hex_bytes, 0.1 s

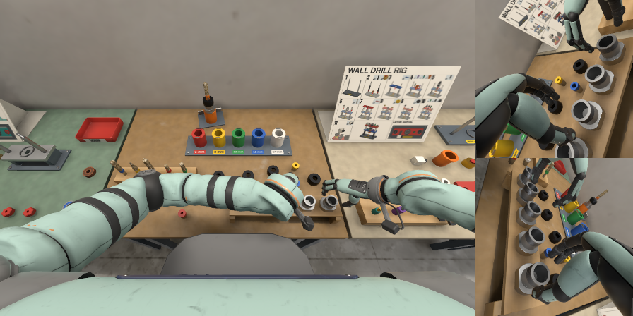R 291 544 200, 0 100 0, -77 0 64, 48, tips 13 9 105, 20 69 105, 5 70 105. L 136 524 207, -1 100 0, -50 -1 -87, 48, tips 13 -9 104, 20 -69 105, 5 -70 105. Base. Head 0 56. Camera 1473, 0 85 53, 100 0 0

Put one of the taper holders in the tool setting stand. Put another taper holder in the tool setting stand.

8008008008008008006768008008008008008008008008008577F4844800800800674800800800800800800800800800800800800800800
